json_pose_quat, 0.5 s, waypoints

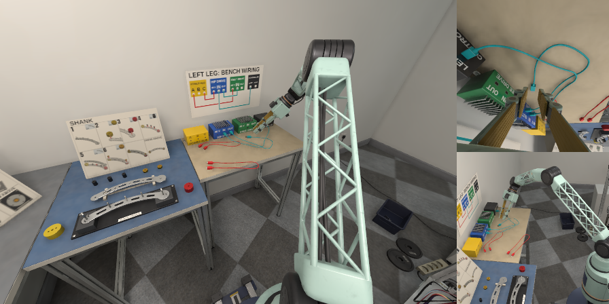R 891 -437 72, 31 55 -78, -87 49 0, 31. Base. Camera 59 173 614, 73 -34 -59, -42 -91 0
{"arm": {"position": [0.891, -0.437, 0.072], "rotation": [0.288, -0.476, 0.814, 0.169], "gripper": 0.031}, "base": [0.000, 0.000, 0.000]}

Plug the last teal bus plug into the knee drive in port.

{"arm": {"position": [0.909, -0.407, 0.030], "rotation": [0.288, -0.479, 0.811, 0.170]}}
